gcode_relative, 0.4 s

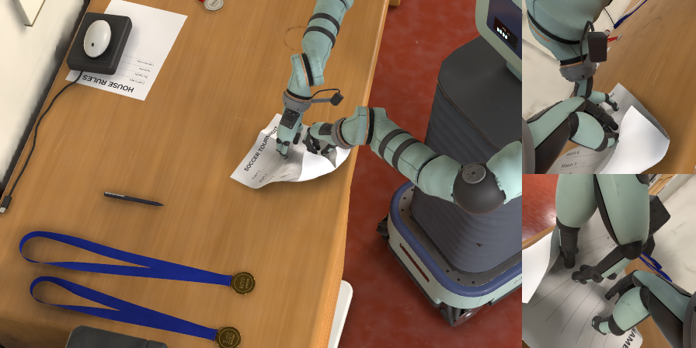R 501 -212 765, 1 1 -100, 91 42 1, 19, tips 13 16 104, 14 59 105, 5 36 60. L 456 -155 798, 10 -1 -99, -47 88 -5, 4, tips 12 -31 104, 18 -48 106, 3 -48 105. Camera 953 576 2253, -21 -45 -87, -85 52 -6

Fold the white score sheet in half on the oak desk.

T1 G91 G1 X0.0 Y0.0 Z0.0 A0.0 B0.0 C0.0 S15.8
T1 M100 (thumb) -0.6 -2.4 0.6
T1 M100 (index) -1.3 1.2 0.2
T1 M100 (middle) 0.0 0.0 -0.1
